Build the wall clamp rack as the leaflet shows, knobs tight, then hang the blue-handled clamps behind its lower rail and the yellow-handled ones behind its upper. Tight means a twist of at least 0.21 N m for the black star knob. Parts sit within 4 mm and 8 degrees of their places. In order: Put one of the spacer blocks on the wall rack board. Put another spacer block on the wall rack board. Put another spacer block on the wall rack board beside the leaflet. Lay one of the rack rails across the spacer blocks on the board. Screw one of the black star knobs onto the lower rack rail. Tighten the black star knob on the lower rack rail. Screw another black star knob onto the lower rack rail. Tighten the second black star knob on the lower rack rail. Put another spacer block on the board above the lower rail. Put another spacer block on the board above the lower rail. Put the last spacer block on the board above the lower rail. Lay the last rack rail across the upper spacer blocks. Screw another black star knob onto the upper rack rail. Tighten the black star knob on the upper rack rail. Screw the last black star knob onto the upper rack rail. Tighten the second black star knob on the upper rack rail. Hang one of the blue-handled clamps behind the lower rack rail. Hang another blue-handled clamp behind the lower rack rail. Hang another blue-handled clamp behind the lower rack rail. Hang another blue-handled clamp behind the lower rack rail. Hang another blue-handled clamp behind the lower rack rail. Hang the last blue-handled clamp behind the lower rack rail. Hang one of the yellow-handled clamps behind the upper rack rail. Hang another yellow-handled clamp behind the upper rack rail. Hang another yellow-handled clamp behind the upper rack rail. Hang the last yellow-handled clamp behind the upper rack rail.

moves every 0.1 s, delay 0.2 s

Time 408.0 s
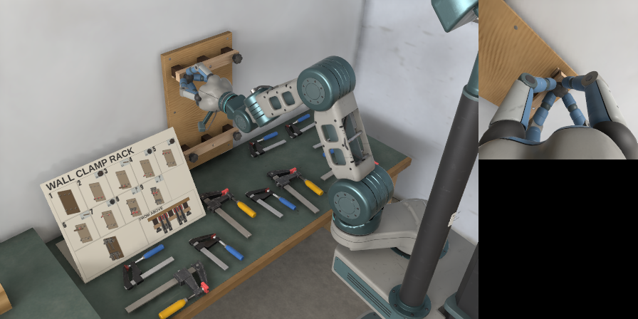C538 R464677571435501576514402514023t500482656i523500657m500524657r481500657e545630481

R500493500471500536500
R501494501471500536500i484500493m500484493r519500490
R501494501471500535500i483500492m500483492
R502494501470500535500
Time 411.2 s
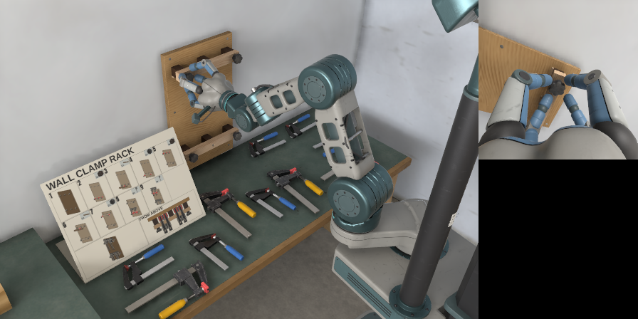C538 R465676572435500576515402513038t500471657i528500658m500528657r471500657e545629483

R500500500535500460500
R500499499535500460500
R501500501535501460500
R500500501535500460500
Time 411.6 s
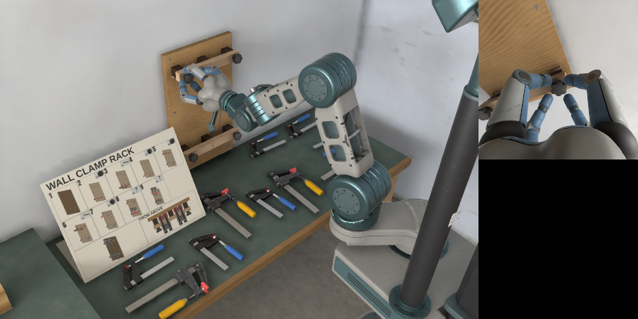C538 R465676571435500576458417463038t500471657i528500658m500528657r472500657e546629483

R499500499535500460500
R501500501535500460500
R500500500535500460500
R500500500535500460500
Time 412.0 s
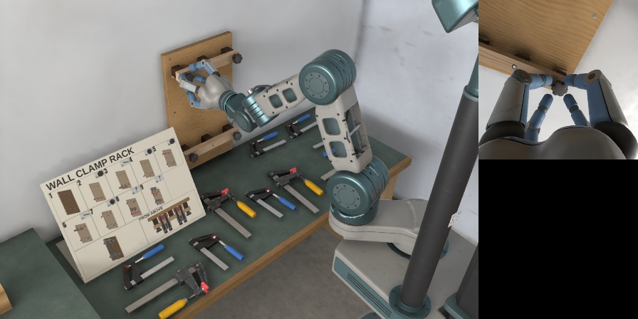C538 R465676572435500576424492435038t500471657i528500658m500528657r472500657e546628486

R500499500535500460500
R500500501535500460500
R500500501534500462500
R500500500528500469500
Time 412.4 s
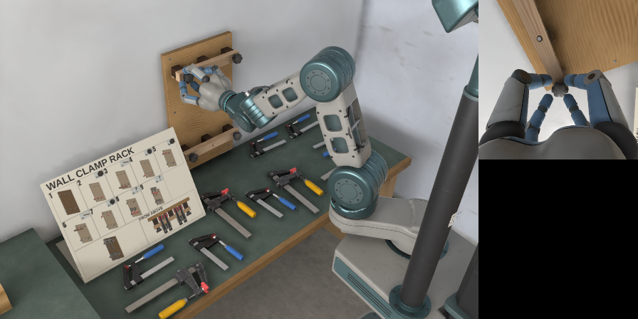C538 R465676572435500576438557447038t500471657i528500658m500528657r472500657e546628488

R500499500520500477500
R500499500511500488500
R500500500504500496500
hold
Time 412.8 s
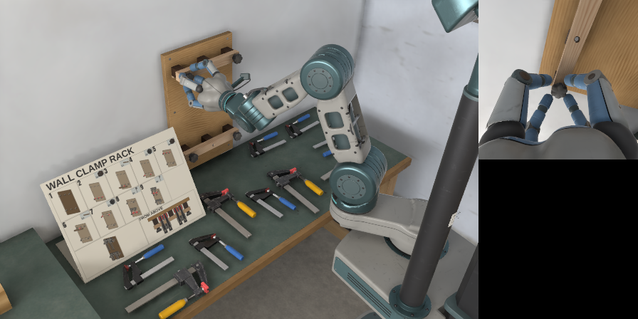C538 R465676572435500576471593476038t500471657i528500658m500528657r472500657e546628490

hold
Rt500505500i494500500m500496500r504500500
hold
Rm500496500r504500500
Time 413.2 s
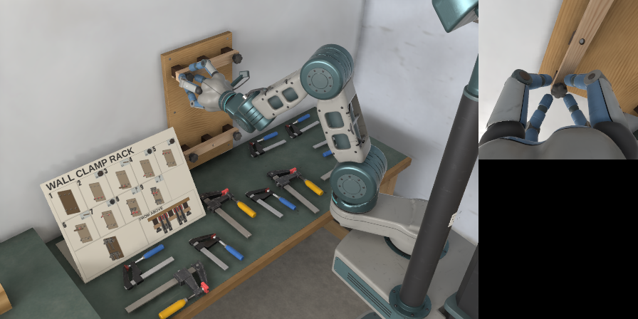C538 R465676572435500576472593476036t500472657i528500658m500528657r472500657e546628490

Rt500505500i494500500m500501500r505500500
Ri494500500
Rt500505500i499500499r505500500
Rt500505500i500500499r499500500
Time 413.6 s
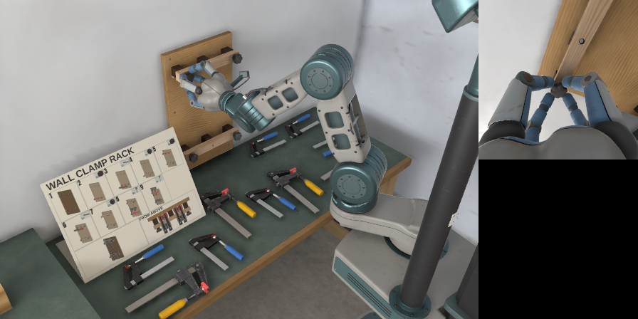C538 R465676572435500576472593476029t500479657i522500659m500527658r477500658e546628490

Rt500505500
Rt500502498i491500497m500495498r506500497
Rt500505496i484500494m500488495r514500494
Rt500507496i483500493m500485494r515500494
R500500500i485500493m500487495
hold
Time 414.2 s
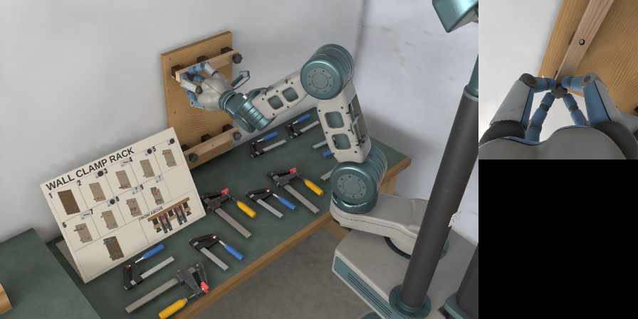C538 R465676572435500576471593476025t500482656i521500658m500526657r478500657e546628490

R499500501i485500493r514500494
Ri484500493
Rt500507496i483500492m500486494r515500493
R499500501499500501500t500508496i481500491m500484493r517500492
R499500501493500507500t500509495i480500490m501482492r519500491
R500500500487500515500
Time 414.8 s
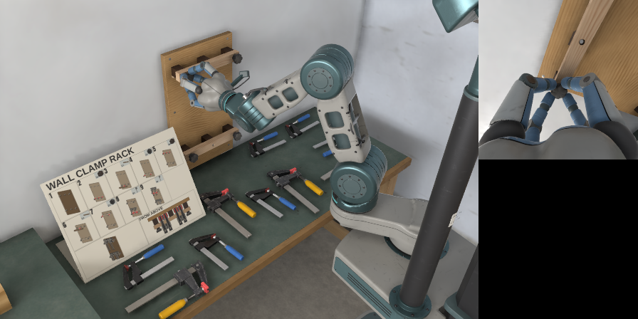C538 R465676572435500576471592475024t500483656i521500658m500526657r478500657e546628490

R499500500479500524500m501483492
R499500500473500531500m501483492
R499499500470500535500
R499499500470500535500
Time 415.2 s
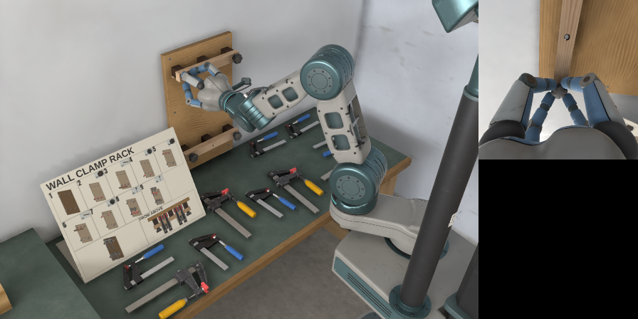C538 R465676572435501576444568452024t500483656i521500658m500525657r478500657e546628489

R499498500470500535500
R499498500470500535500
R499497500470500536500
R499496500470500536500
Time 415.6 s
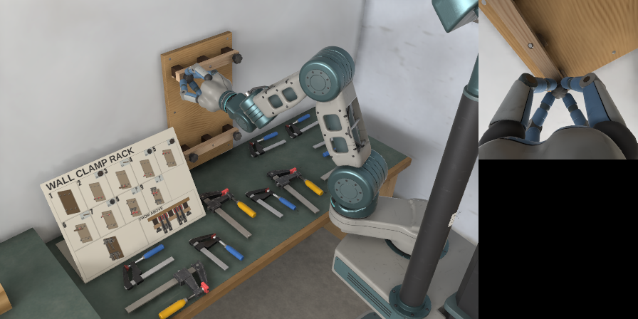C538 R465677572435501576424506435024t500483656i521500658m500525657r479500657e546628487

R499496500470500536500
R499495500470500535500m501483493
R500495500470500535500m501484493
R500495500470500536500m502484493
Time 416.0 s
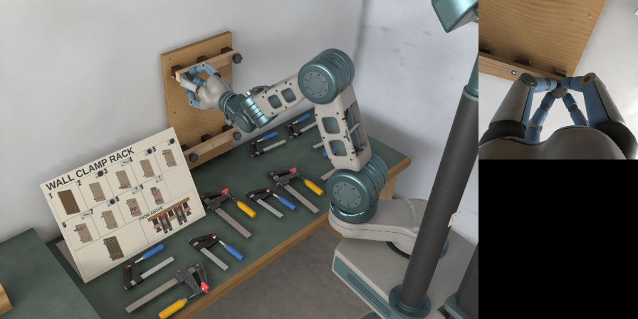C538 R465677572435501576438441448024t500482656i521500658m500525656r479500657e545628485

R500495500471500536500m502485493
R501494501471500535500m502485493
R501494501470500535500m502485493
R502494501470501536500m502485493
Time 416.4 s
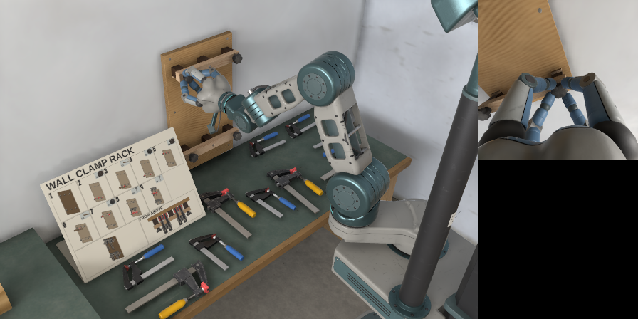C538 R464677571435501576480403484024t500481656i521500658m500524656r479500657e545629484

R502495501470501536500m502486494
R502495502471501535500m502486494
R503495502471500535500m502486494
R503495502470500535500m502486494r519499491
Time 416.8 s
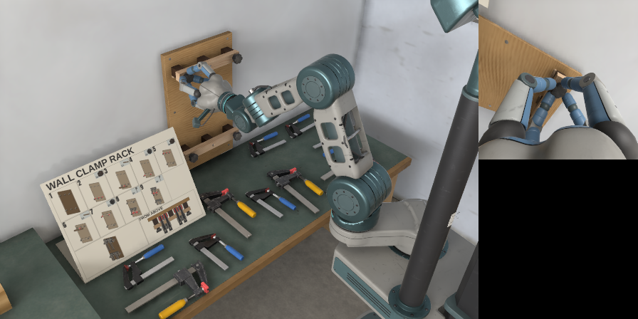C538 R464677571435501576531409528024t500481656i521500658m500524656r478500657e545630482

R503496503470501535500i480499490m503486494r519499490
R503496503470501535500i480499490m503486494r519499490
R503497503470501535500i481499490m503486494r520499490
R504497503470501535500i481499490m503486493r520499490
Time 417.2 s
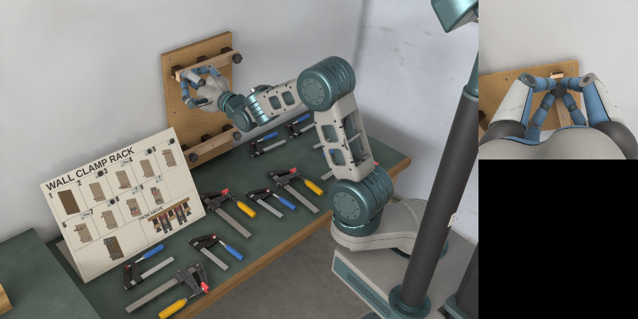C538 R463676571435501576571464561024t500481656i520500658m500524657r478500658e545631481

R504498503470501535500i481499490m503486493r520499490
R503498503470501535500i481499490m503486493r520499489
R503499503470501535500i481499490m503486493r520498489
R503499503471501533500i481499490m502485493r520498489
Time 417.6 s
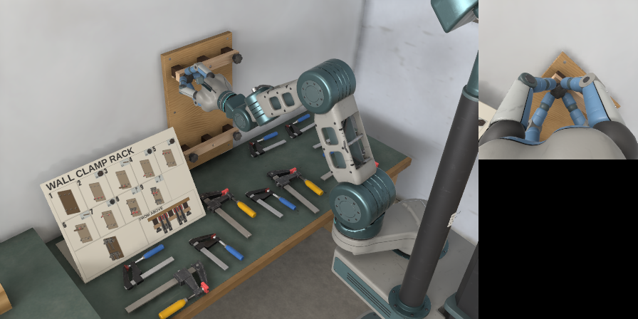C538 R464676571435500576572532562024t500482656i520500658m500524656r477500657e545631480

R503500503476501527500i481498490m502485493r520498490
R503500503483501520500i481498490m502485493r520498490
R503500503491500511500i481498490m502485493r520498490
Ri481498490m502485493r521498490
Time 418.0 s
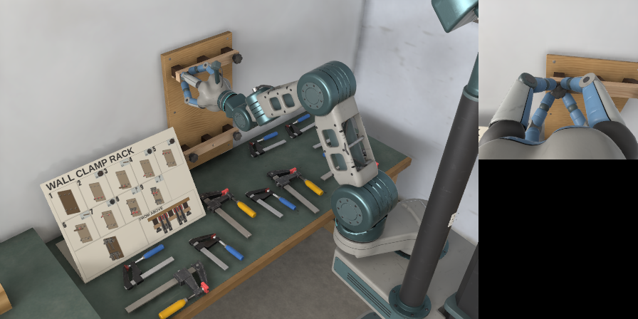C538 R464676571435500576554570546024t500482656i520500657m500525656r477500657e545632479

Ri481498490m502485493r521498490
R502500502500501499500i481498490m502485493r521498490
Ri481498490m502485493r521498490
Ri481498490m502485493r521498490
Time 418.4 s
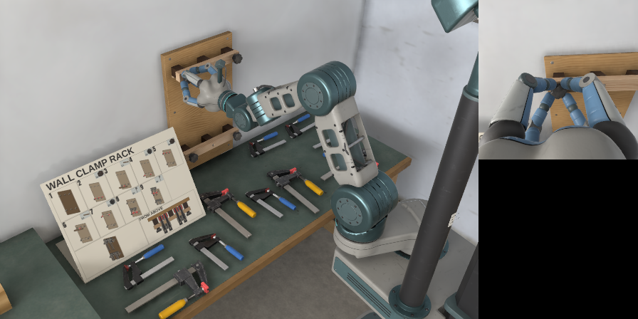C538 R464676572435500576551574544024t500482656i520500657m500525656r477500657e545632479

R502501502t500507497i486499493m502488495r516498493
R503502502t500502499i495500498m501496499r505499498
R503503502502500498500t500499500i501500500m500501500r499500500
R502503502507500491500t500497500i503500500m500503500r497500500
R502503502515501482500t500495500i505500500m500505500r496500500
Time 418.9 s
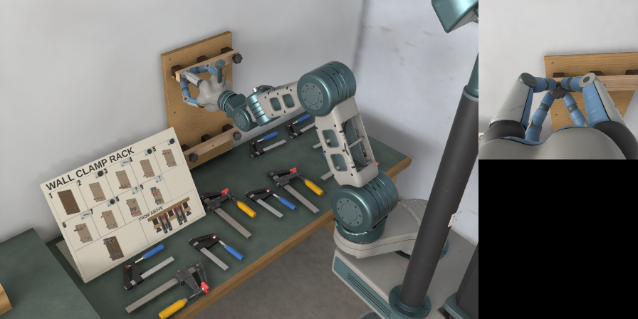C538 R464676571435499576551573545026t500481656i520500658m500526657r476500658e545632479

R502504502524501471500t500492500i508500500m500506500r496500499
R501504501531501463500t500493501m500504500r497500499
R500503500534500460500t500495501i504500500m500499500r498500499
R500501499535500459500r501500500
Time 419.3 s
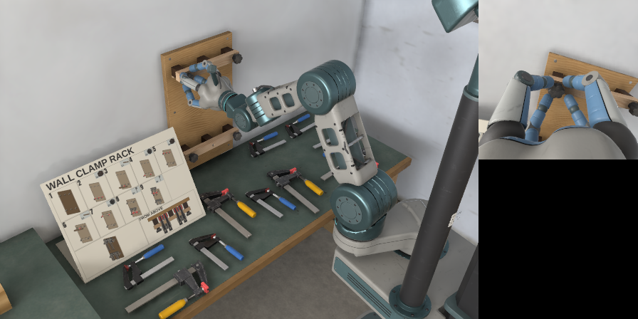C538 R465676572436499576573531561039t500473657i527500658m500531657r471500657e545632480

R500500500535500459500r501500500
R500501500534500460500
R500501500534500460500
R500500500535500460500
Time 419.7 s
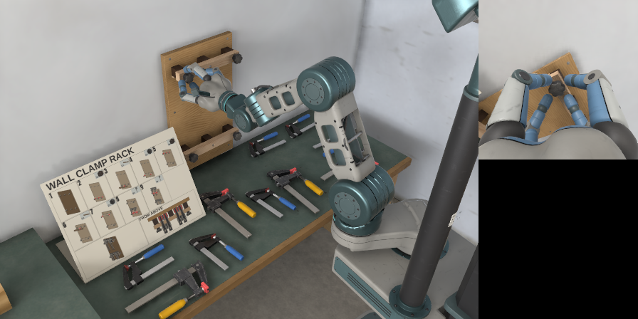C538 R465676572435500576568454557039t500471657i528500658m500529657r471500657e545630482

R500499500535500459500
R500500500535500459500
R500500500535499460500
R500500500535500460500
